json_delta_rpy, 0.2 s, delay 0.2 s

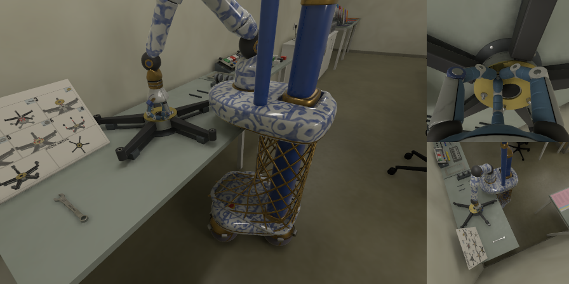R 346 292 850, 1 0 -100, 100 -3 1, 8, tips 0 -12 131, 10 6 132, -10 6 132. Base. Camera -352 842 1296, 50 -66 -56, -81 -58 -3

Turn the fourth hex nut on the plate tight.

{"arm": {"rotation": {"roll": 0.0, "pitch": 0.1, "yaw": -7.5}, "grip": 0.12}}
